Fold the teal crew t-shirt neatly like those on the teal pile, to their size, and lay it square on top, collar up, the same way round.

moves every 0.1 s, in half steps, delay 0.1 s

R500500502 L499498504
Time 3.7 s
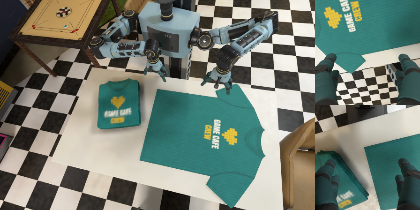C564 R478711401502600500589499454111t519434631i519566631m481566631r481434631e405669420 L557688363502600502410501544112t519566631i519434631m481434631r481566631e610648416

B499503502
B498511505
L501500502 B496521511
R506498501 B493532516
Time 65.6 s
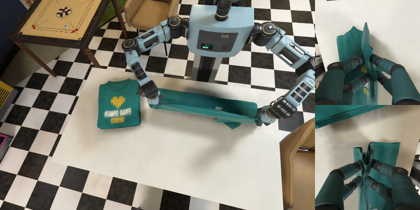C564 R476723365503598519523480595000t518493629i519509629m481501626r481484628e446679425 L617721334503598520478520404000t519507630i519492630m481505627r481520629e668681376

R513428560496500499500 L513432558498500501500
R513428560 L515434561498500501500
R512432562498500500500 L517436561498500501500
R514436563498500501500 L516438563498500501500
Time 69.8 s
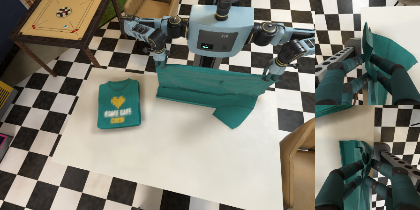C564 R486702413502599514523486596000t518493629i519509629m481501626r481484628e440672462 L627700381501599514478514403000t519507630i519492630m481505627r481520629e689672408

R494544466502500500500 L493544470504500501500
R492548465502500499500 L492546465
R492546465502500499500 L492546463502500499500
R492546465502500499500 L490546463502500499500
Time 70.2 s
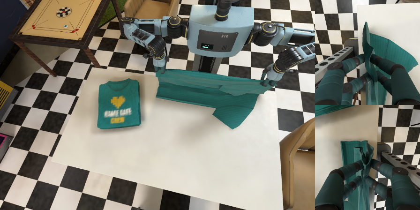C564 R485708408503599516523484596000t518493629i519509629m481501626r481484628e440673458 L626707376501599516478516404000t519507630i519492630m481505627r481520629e688673405

R490544463502500500500 L490546463502500499500
R491546459502500500500 L489546460502500499500
R489546458502500500500 L489544460502500499500
R489544458502500500500e500508465 L489544458502500499500
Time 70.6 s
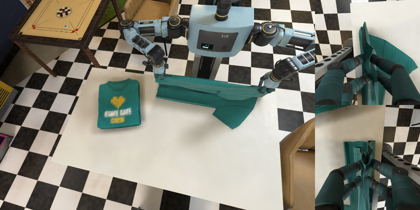C564 R484715402503598518523482596000t518493629i519509629m481501626r481484628e439675453 L625714370502598518478518404000t519507630i519492630m481505627r481520629e686675399

R489542460502500499500e500506465 L489544458
R489540460 L491544459502500500500
R489540458502500500500 L491544459502500500500
R490540455502502500500 L493542459504500499500
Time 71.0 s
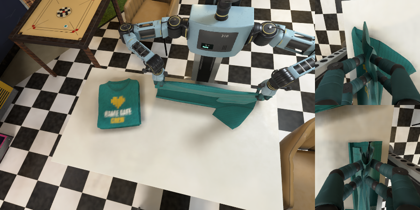C564 R482722395504598520523479595000t518493629i519509629m481501626r481484628e440676448 L623721364502598520478520405000t519507630i519492630m481505627r481520629e683678395

R492540455504500501500 L492538455
R492540455 L492538455502500499500
R491538459502500499500 L493534457502500500500
R490532463 L493530461502498500500
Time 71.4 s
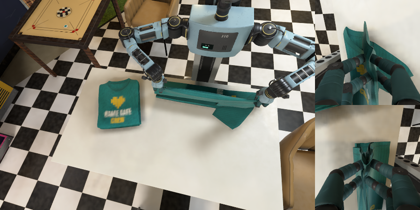C564 R481728388504597523523477595000t518493629i519509629m481501626r481484628e441679441 L622727357503597523478523405000t519507630i519492630m481505627r481520629e680680389

R493524470 L495524470
R493518478500500500500 L495518476
R495510486
hold
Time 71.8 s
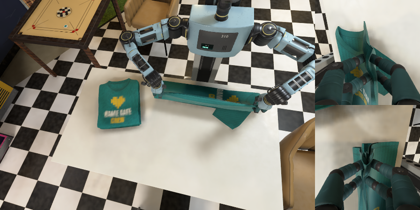C564 R480732383505597523523476594000t518493629i519509629m481501626r481484628e441680438 L621731352503597524478524405000t519507630i519492630m481505627r481520629e678682387

hold
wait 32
R500498502
R498494500 L500494500
R499488498 L499490498
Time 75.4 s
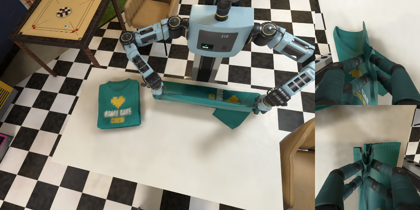C564 R480733382505597523523476594000t518493629i519509629m481501626r481484628e442680438 L621731351502597523478523405000t519507630i519492630m481505627r481520629e678682386

R499480496 L499480494
R499474496 L499474494498500500500
R499470494498500501500 L500468492
R499468494 L500466492
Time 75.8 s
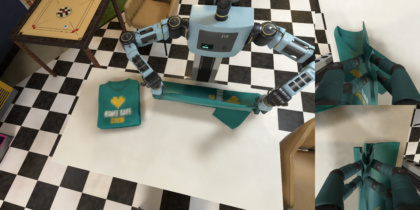C564 R479730382505597523523476594000t518493629i519509629m481501626r481484628e442680437 L620729350503597523478523405000t519507630i519492630m481505627r481520629e677682386

R498466491 L498466491498500500500
R498466491498500501500 L498466491
R498466491 L498466491498500501500
R498466491498500500500 L497464493
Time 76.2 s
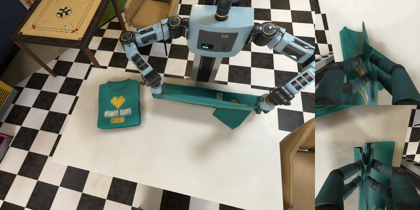C564 R479725380504597522523478595000t518493629i519509629m481501626r481484628e442679436 L620724348503598522478522405000t519507630i519492630m481505627r481520629e676681384

R498468491 L499466494498500501500
R497470493496500499500 L497470493e496486493
R497476495 L499478496498500500500
R497482497 L499484496
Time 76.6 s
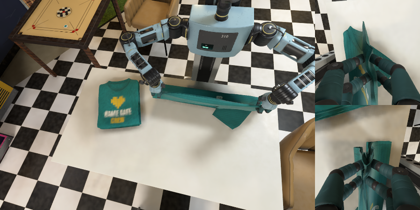C564 R479720378504598521523479595000t518493629i519509629m481501626r481484628e442678435 L620719347502598521478521405000t519507630i519492630m481505627r481520629e676679384

L500490500
hold
hold
hold
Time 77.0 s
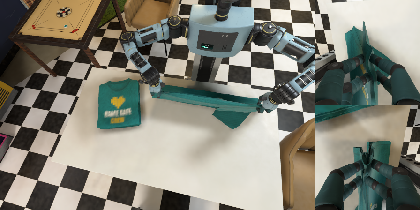C564 R478719378504598520523479595000t518493629i519509629m481501626r481484628e442677435 L620717346502598521478521405000t519507630i519492630m481505627r481520629e676678383

hold
hold
hold
hold
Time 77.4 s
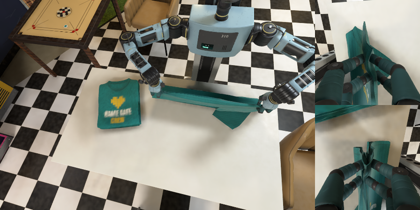C564 R478719378504598520523479595000t518493629i519509629m481501626r481484628e442677435 L620717346502598521478521405000t519507630i519492630m481505627r481520629e676678383

hold
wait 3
R499506498 L499506498
R497514493 L498514491
R497528487502500500500 L497526485502500500500
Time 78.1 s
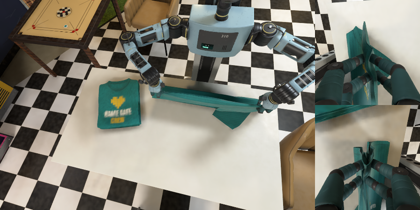C564 R478719377504598520523479595000t518493629i519509629m481501626r481484628e442678434 L619718346502598521478521405000t519507630i519492630m481505627r481520629e675679383

R496538481 L496536481
R495546476504500501500 L495542476502500499500
R494548474 L494546474502500499500
R494548474504500499500 L494546472502500499500
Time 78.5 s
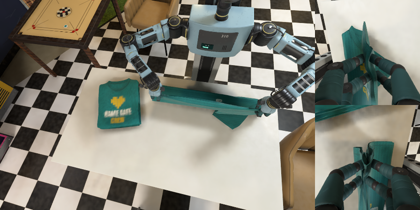C564 R478726374504597522523477595000t518493629i519509629m481501626r481484628e443680431 L619724342503597522478522405000t519507630i519492630m481505627r481520629e673681381

R494546472 L495546470502500499500
R492546472e510508474 L495546470
R493546470502500500500 L495548470502500500500
R493546470502502500500 L495548470502500499500
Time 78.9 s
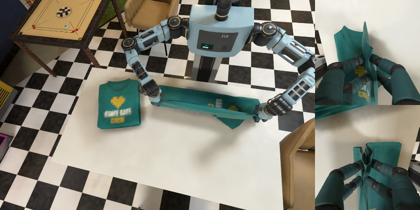C564 R477733369505597524522475594000t518493629i519509629m481501626r481484628e445682427 L618731338503597524478524405000t519507630i519492630m481505627r481520629e670684378

R493544470502502500500 L493546470504500499500
R491546469502500499500 L493546470
R491546469502500499500 L491546469502500499500
R491544469504500499500 L493546470502500499500
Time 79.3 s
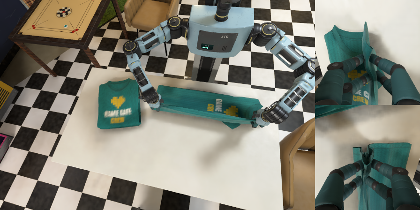C564 R475740364505596526523473594000t518493629i519509629m481501626r481484628e447684423 L616739333504596527478527406000t519507630i519492630m481505627r481520629e666686375

R491544469 L493544468502500499500
R491542467504500501500 L493542468504500499500
R491542467 L493542468
R491542467504500501500 L493542468504500499500
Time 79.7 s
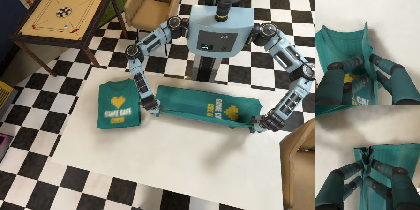C564 R474747359506596529523471593000t518493629i519509629m481501626r481484628e451687417 L615745327504596529478529407000t519507630i519492630m481505627r481520629e660689371

R491542467 L494542466
R493538468504500499500 L493538468502500499500
R495534470 L492534472
R495526476 L495526476502500500500
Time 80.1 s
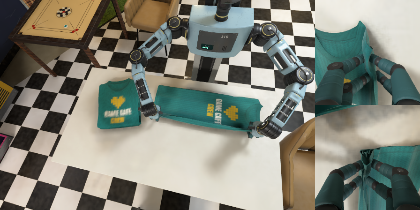C564 R473753354506595531522468592000t518493629i519509629m481501626r481484628e456689411 L614752322505595531479532408000t519507630i519492630m481505627r481520629e654691368

R496520483500500500500 L498520483
L498512489500500500500
hold
L500502500
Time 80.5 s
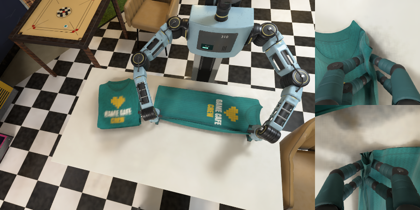C564 R473756351506595532522468592000t518493629i519509629m481501626r481484628e458690409 L614754320505595532478532408000t519507630i519492630m481505627r481520629e650692367

hold
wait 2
R499494498496500501500t500528482i500461469 L500494500494500501500t500472481
R499490496489500504500t500516490i500473482m500484488r500522489 L499490496489500502500t500484490i500527483m500517486r500474488
R497486493483500504500t500490500i500503498m500512502r500499500 L497486493485500505500t500509499i500497498m500485502r500497499
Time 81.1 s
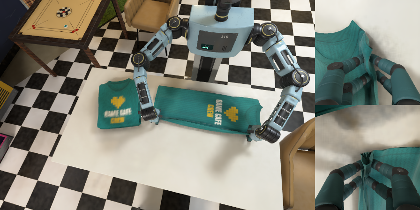C564 R472755351506595530522470593000t518493629i519509629m481502626r481484628e457690410 L614754319505595530478530407000t519507630i519492630m481505627r481520629e651692367

R499484494481500504500t500472502i500526502m500534505r500481503 L498484491483500504500t500528501i500473501m500460504r500516502
R498484491481500504500t500468502i500532502m500537504r500477503 L498482489480498506500t500532501i500467501m500456503r500520502
R498484489481500504500t500474501i500529502m500531503r500478503 L497482487480498506500t500526501i500470502m500464502r500521502
R496484489481500504500t500490500i500514500m500514500r500489501 L497482485480500506500t500510500i500486501m500484500r500510501
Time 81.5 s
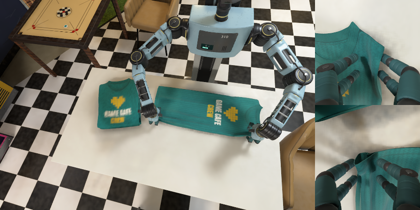C564 R472753349504598520523480595055t518463631i519534631m481534631r481465631e455689413 L613752317502598520478520405055t519537631i519466631m481466631r481535631e655691369

R498480489481500504500t500499500i500504500m500504500r500497500 L497480487480500506500t500501500i500496500
R497474493481500504500 L498474491481500504500m500501500
R499466496481500504500m500499500 L499464496481500504500m500501500
R498454500480500506500 L498452500481500504500
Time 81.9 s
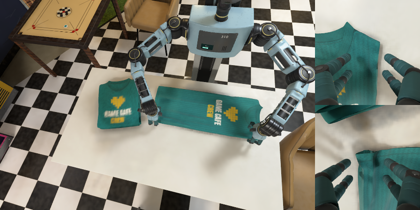C564 R472750347502599510523490597060t518462631i519539631m481539631r481462631e452688416 L613749315500599510478510403061t519538631i519462631m481461631r481539631e659690371

R500448500483500504500e482476523 L498446500483500504500
R500458502487500503500 L500456500487500503500
hold
hold
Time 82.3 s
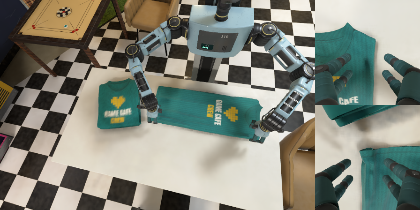C564 R471744347500600502523498597060t518462631i519538631m481538631r481462631e449685419 L613742315498600502478502403061t519538631i519462631m481462631r481539631e662687372

L500496502
hold
R501498502
hold
hold
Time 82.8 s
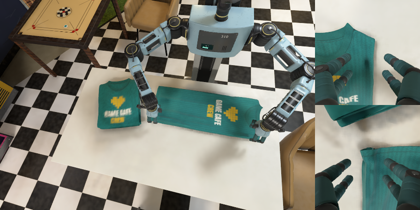C564 R471743347500600502523498597060t518462631i519538631m481538631r481462631e449684419 L613741315498600502478501403061t519538631i519462631m481462631r481539631e662687372

R512494509500508500500t500490500i500510500m500510500r500490500 L491494504500506500500t500510500i500490500m500490500r500510499
R525488516500516500500 L480490508500514500500
R545480527500528500500 L464482512500526500500r500508500
R562476535500536500500 L453478518500536500500m500496500r500504500
R577476540500542500500 L444474520500544500500
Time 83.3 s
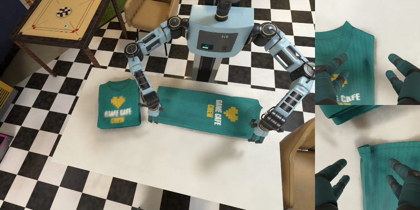C564 R475741349500600502532499595078t518452631i519547631m481547631r481453631e449684420 L609740316498600502470502405079t519548631i519453631m481453631r481547631e661687371

R585478542500544500500 L437474522500546500500
R589478543500546500500 L433476521500548502500
R589480543500546498500 L433480521500546502500e466490480
R590482544500548498500 L435482522500546502500
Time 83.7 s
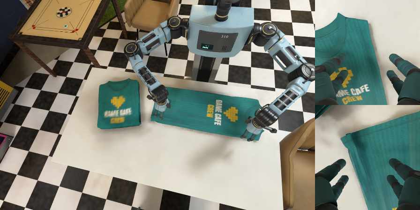C564 R488738355499600501553499585080t518452631i519548631m481548631r481453631e449684420 L600736318499600502448501415080t519548631i519452631m481452631r481548631e656686368

R590484544500548498500 L435482524500546500500
R593490542502548499500 L435484524500548500500
R593494540502546499500 L435490524500548500500
R596498539502546499500 L433496523500548500500
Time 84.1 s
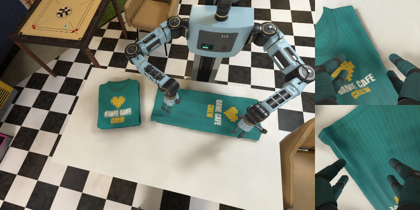C564 R502736362500600501573499569080t518452631i519548631m481548631r481453631e451685417 L590734321500600503429502430080t519548631i519452631m481452631r481548631e651685366

R598498539500546500500e530506458 L431500525500546502500
R601500542500548500500 L428504526500546502500
R603502542500548500500 L428508528500546502500
R607506541500546498500 L425510530500548500500
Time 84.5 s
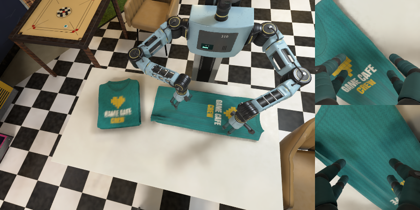C564 R517736367500600501587499549080t518452631i519548631m481548631r481453631e456686410 L580734325500600503414501450080t519548631i519452631m481452631r481548631e644685363

R608510539500546498500 L423510531500548500500
R608514539500546498500 L423512531500548500500
R608516538500548498500 L423514529500546502500
R606518539500548498500 L428518528500546502500
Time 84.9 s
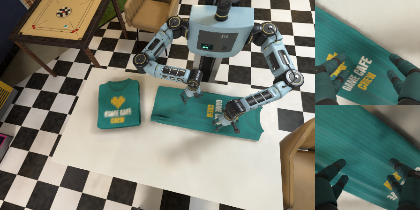C564 R533738373500600501597499526080t518452631i519548631m481548631r481453631e465690402 L568736329501600503404502473080t519548631i519452631m481452631r481548631e635686361

R602520538500548498500 L431522525500546502500
R596524537500546498500 L435526522500546500500
R589528533500546498500 L440528519500546500500
R576536526498542500500 L449536517500544502500
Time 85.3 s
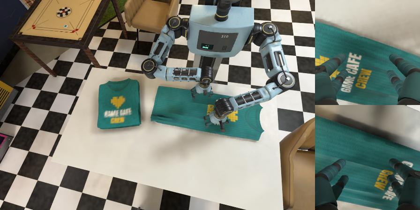C564 R549741379501600501600499501080t518452631i519548631m481548631r481453631e476694396 L557740332502600503400502497080t519548631i519452631m481452631r481548631e626687360

R561544518498540500500 L459544515498540501500
R546546515498532500500 L471546512498532501500
R533542510500524498500 L480542508498524501500
R519530508500514498500 L488528506
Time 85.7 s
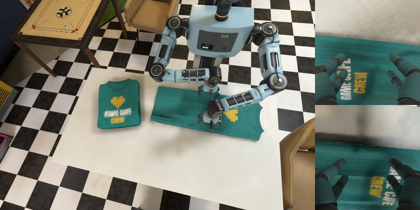C564 R559747381501600501598499481080t518452631i519548631m481548631r481453631e484699394 L551746333502600502402501518080t519548631i519452631m481452631r481548631e621690361

hold
hold
L500502502
L500500502500500500500
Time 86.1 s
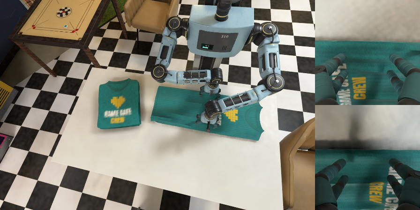C564 R560750382502600501597499477080t518452631i519548631m481548631r481453631e484700394 L550749334502600502402501522080t519548631i519452631m481452631r481548631e621690361

hold
hold
R500502500 L500502500
R500506500 L500508500
R500514502 L502516499
